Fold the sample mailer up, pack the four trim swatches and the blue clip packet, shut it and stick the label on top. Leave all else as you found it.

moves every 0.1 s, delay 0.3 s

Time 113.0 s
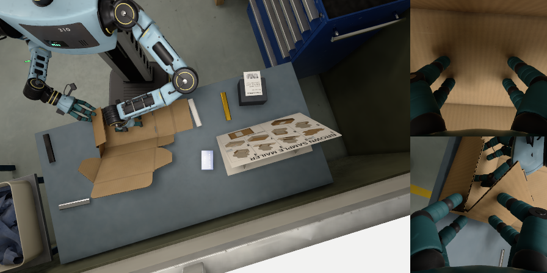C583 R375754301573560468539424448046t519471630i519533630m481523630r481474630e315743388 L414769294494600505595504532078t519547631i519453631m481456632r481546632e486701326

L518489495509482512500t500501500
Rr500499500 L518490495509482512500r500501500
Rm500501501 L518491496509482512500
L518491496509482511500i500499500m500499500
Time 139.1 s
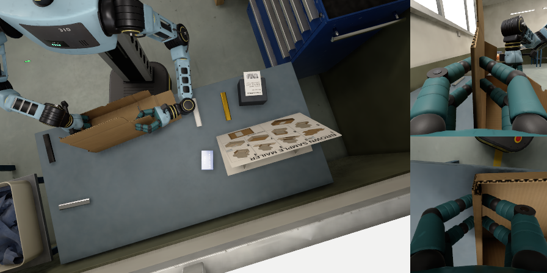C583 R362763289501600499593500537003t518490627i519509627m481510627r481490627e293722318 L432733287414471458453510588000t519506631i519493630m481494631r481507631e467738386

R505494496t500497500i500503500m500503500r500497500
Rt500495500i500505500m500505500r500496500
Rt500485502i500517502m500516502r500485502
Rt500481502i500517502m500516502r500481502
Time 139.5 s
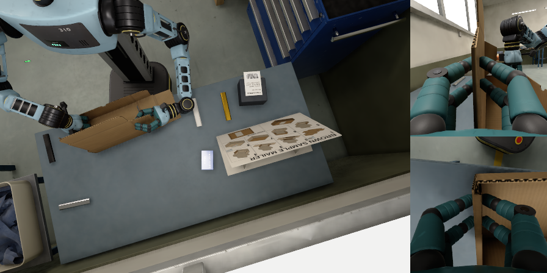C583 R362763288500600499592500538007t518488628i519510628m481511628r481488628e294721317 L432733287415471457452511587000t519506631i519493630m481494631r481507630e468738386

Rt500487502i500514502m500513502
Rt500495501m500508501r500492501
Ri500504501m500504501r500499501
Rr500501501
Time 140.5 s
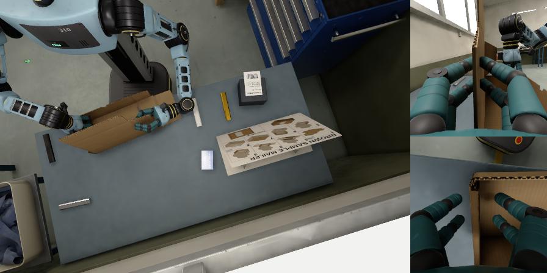C583 R363762288500600500592500539044t518470630i519530631m481529631r481470631e294720316 L432733287414471457452511587000t519506631i519493630m481494631r481507630e468738386

R504486502500500498500t501494501i500507501m500507501r500494500e499489492 L503499501t500493497i500516491m500512494r500484492
R510473502500500497500e501480485 L508500501500500499500t500498499i500506497m500504498r500495497
R517465504501499496500t500485500i500515500m500515500r500485500e504476480 L513504502504500496500t500501500i500499500m500499500r500501500
R523467505503499494500t500495500i500505500m500505500r500495500e508476480 L516510504507501492500
R528473507504499492500t500486500i500514500m500514500r500486500e512484484 L517514506511501489500t500503500i500498500m500497500r500502500
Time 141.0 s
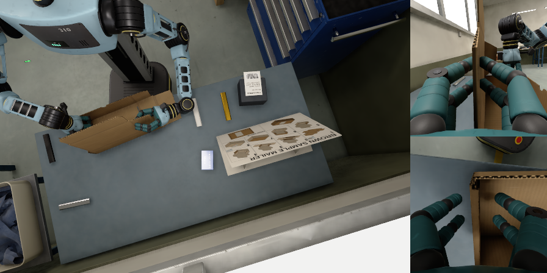C583 R364760288501600499592499539048t518468631i519532631m481532631r481468631e294718314 L433733287414471457452511587000t519507631i519493630m481494631r481507630e468738386

R533479508505500490500t500495500i500506500m500506500r500494500 L517516507512501488500t500501500i500500499m500500499r500500499
R537486509505500488500t500484500i500517500m500517500r500483500 L516516507512500487500t500508500i500493500m500492500r500507500
R539493510505500487500t500495499i500506499m500507499r500493499 L516517507512500487500t500506500i500494500m500494500r500506500
R540500511506500485500t500488499i500513499m500513499r500486499 L515518507511500487500t500517500i500482501m500482501r500518501
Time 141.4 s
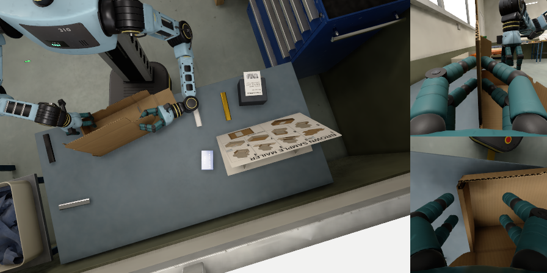C583 R372749289508600502592492540072t519455632i519543632m481543632r481457632e297712308 L438737288412482456454507588002t519509631i519490631m481491631r481510631e474734388

R539506511507500484500t500494499i500507499m500507499r500493499 L512520508510501488500t500525500i500473501m500474500r500527501
R538512510507500482500t500491500i500510500m500510500r500490500 L509523509508502488500t500526500i500474500m500473500r500526500
R537517509507500482500t500496500i500505500m500505500r500495500 L506525509507502489500
R537521508507500481500t500494500i500507500m500507500r500493500 L503528509506503489500i500490499
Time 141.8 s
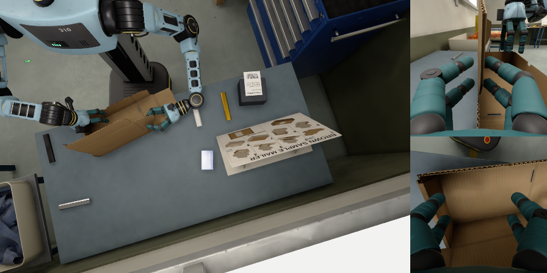C583 R386747292522597509589477539095t519444631i519555631m481555631r481445631e304715308 L443743290411501455455502589024t519520632i519480631m481481632r481520631e480729390

R535524507507500481500 L502529509505503490500
R533527506507500481500r500497500 L502530509505503489500r500502500
R528529505507501482500 L502530509505503489500e508493497
R518526504505501487500 L501530509505503489500e508493497
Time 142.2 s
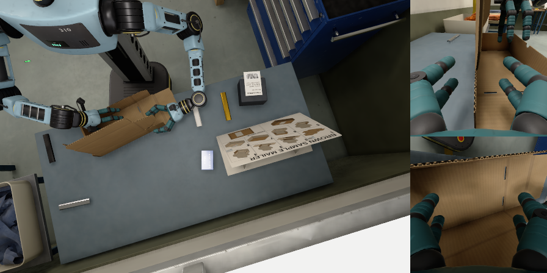C583 R399752295540590517582456536112t519436631i519564631m481564631r481436631e307721312 L445752293411516458457500590067t519542631i519458631m481459631r481541631e482726390

R508520502 L501528508504502490500m500499500e507494496
R502514501 L500520506503502492500e504496497
R499510500
hold
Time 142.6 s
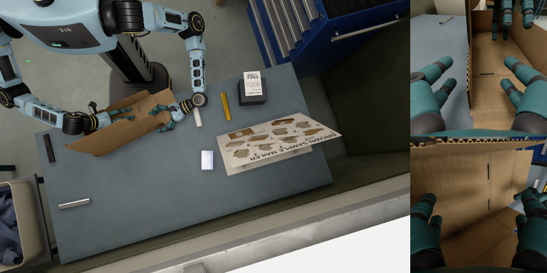C583 R408761297555580524573440531112t519434631i519566631m481566631r481434631e309727317 L446763296412529462460499592069t519542631i519457631m481458631r481543631e485724390

L500500501
hold
Rt500499500
Rr500498499
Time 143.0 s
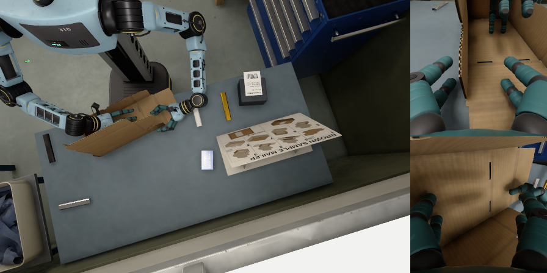C583 R408763297556579523573439531112t519435631i519566631m481566631r481435631e309727317 L446767297413534464461500592069t519543631i519457631m481457631r481543631e485724389

hold
R499503501501499498500t500498500 L499499504500498500500
R498502500501499496500r500497499 L499499510500496500500
R498502500502500494500 L498499516500494500500
R497501500502500493500 L497499520500494500500
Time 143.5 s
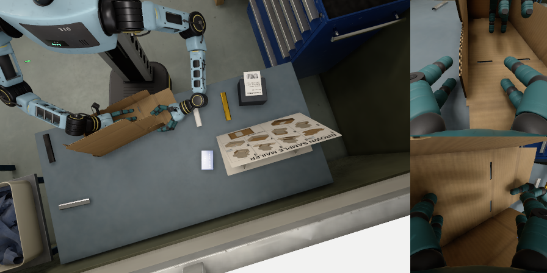C583 R408763297556580524573439531112t519435631i519566631m481566631r481436631e309727317 L446767297413534463461500592069t519543631i519457631m481457631r481543631e485724389

R497502500502500494500t499498499 L494499520
Rt499498499r500498500 L492499520
R499503500501500497500 L489499518
Rt499497499 L486499517
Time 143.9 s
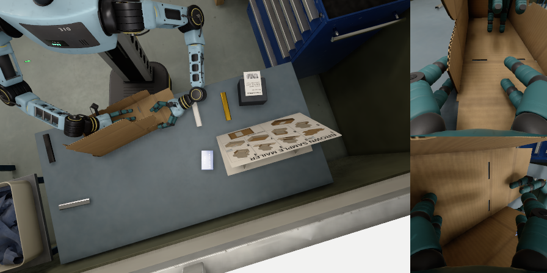C583 R408763297559576525570435530112t519435632i519566631m481566631r481434631e308728318 L446767302416534458455500589070t519543631i519457631m481457631r481543631e483722397

Rr500497499 L483499514i500503501
L481499511
L479500507i500505501
L478500504
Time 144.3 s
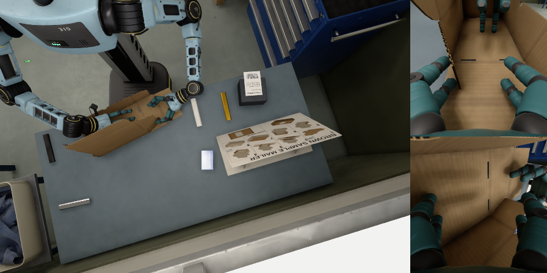C583 R408762296560576525570435529112t518434631i519566631m481566631r481434632e308728318 L442767308416534457455500589072t519543631i519454631m481457631r481543631e480720403

Rr500497498 L478499500i500505500
L479499497500500500500e500502498
Rt500497498 L479499494e501503495
L480500492i500503500e502504493
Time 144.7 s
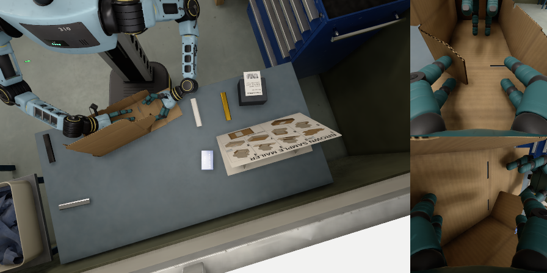C583 R408762296560576525570435529112t518434631i519566631m481566631r481434632e308728318 L435767310416534457455500589070t519543631i519456631m481457631r481543631e478720405

L481500490
L482499488
L486499490i500501500
L491499493
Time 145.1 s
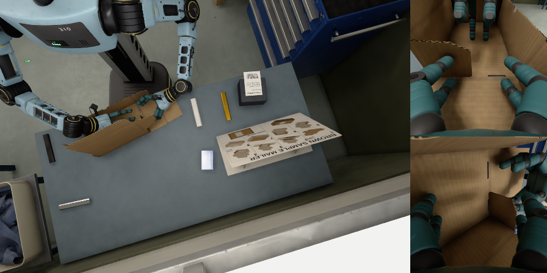C583 R408763296560576525570435529112t518434631i519566631m481566631r481434631e308728318 L429767307416534457454499589068t519543631i519458631m481457631r481543631e479722403

L501499501
L513497508i500499500
Rt500498500r500498500 L523497515i500498500
L528497521
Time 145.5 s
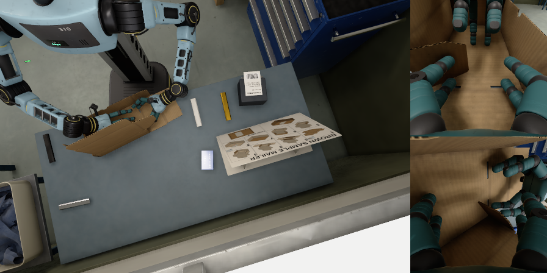C583 R408763296561575525570434529112t518434631i519566631m481566631r481434631e308728318 L425766305416534457455499589067t519543631i519460631m481457631r481543631e479723401

L529498524i500498500
L528499525i500498500
L526500526i500499500
L523500527
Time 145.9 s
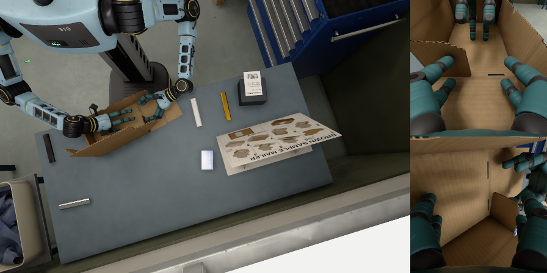C583 R408762296561576525570434529112t518434631i519566631m481566631r481434631e308728318 L434765311416534457454500589068t519543631i519458631m481457631r481543631e479719406

L518500528
Rr500498499 L511501529e484493520
L502502526e477500519
L493503521e472506517
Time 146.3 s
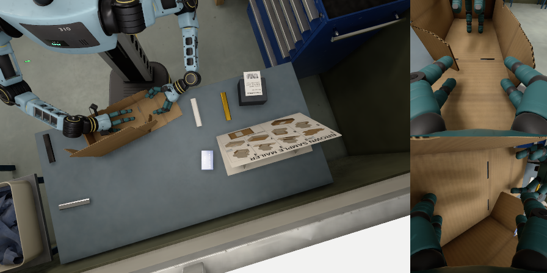C583 R408762296560576525570435530112t518434631i519566631m481566631r481434631e308728318 L442765320416534457454500589069t519543631i519457631m481457631r481543631e476715412

Rt500497499 L484503511e475508511
Rt500497498r500498499 L476504501
L477503495
L484502495
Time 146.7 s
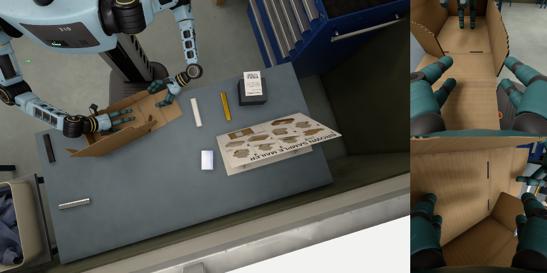C583 R408762296560576525570435530112t518434631i519566631m481566631r481434631e308728318 L441766327416534457454500589069t519543631i519457631m481457631r481543631e468716418

Rr500498499
hold
hold
hold
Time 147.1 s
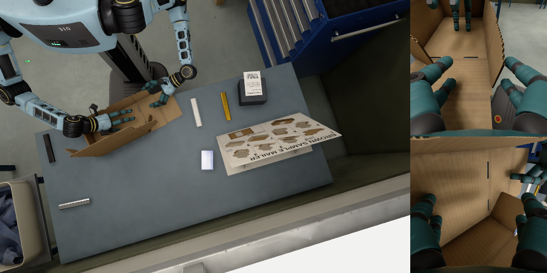C583 R408763296561575525569434530112t518434631i519566631m481566631r481434631e308728318 L435767326416534457455500589069t519543631i519457631m481457631r481543631e466718418

Rt500498500
hold
L500501499
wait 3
L502499495
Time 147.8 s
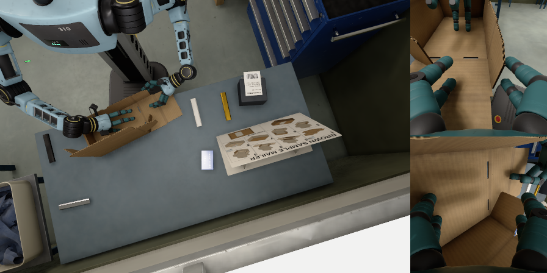C583 R408762296560576525570434530112t519434631i519566631m481566631r481434631e308728318 L435767325416534457455499589069t519543631i519457631m481457631r481543631e466718417

L505498489
L509497484
L511497482
Rr500499500 L510497482
Rt500498499 L507497481
